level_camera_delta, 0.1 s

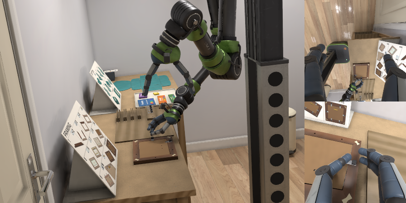R -68 645 1716, -85 52 -10, -25 -23 94, 16, tips 0 -17 145, 12 15 147, -12 16 146. L 18 311 1175, -2 100 -2, -100 -2 8, 126, tips 0 75 145, 12 -74 147, -12 -74 147. Base. Camera 1502, -3 28 96, 99 11 0

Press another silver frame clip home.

R499500500501499496500t500500500i500500500m500500500 L500500500 B500500500
